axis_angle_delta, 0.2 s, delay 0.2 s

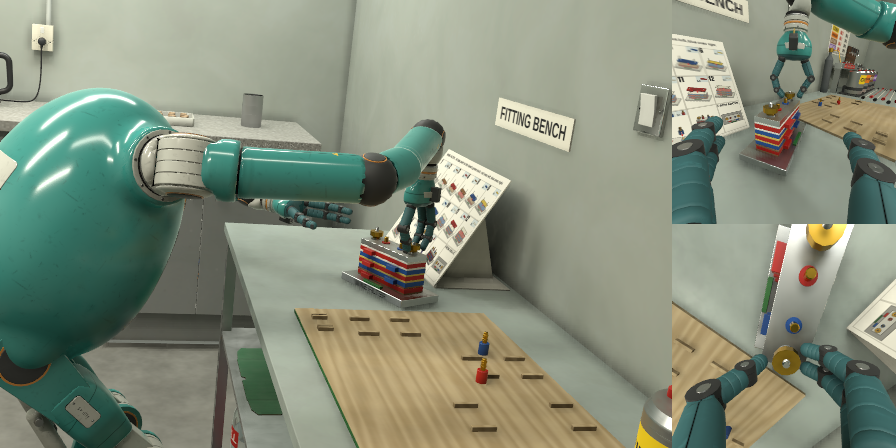R 635 -207 129, 0 0 -100, 93 37 0, 35, tips 0 -27 145, 12 26 146, -12 25 147. L 556 10 129, 42 -90 -9, -91 -42 0, 126, tips 0 75 145, 12 -74 147, -12 -74 147. Base. Camera -487 -1551 583, 55 80 -24, 84 -54 11

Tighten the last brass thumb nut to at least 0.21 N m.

right position: 0.0 0.0 0.0; rotation: -0.01 -0.01 1.00 11.8; gripper: 3.1; thumb: 0.0 0.3 0.0; index: 0.0 -0.3 0.0; middle: 0.0 -0.3 0.0
left position: 0.0 0.0 0.0
base: 0.0 0.0 0.0
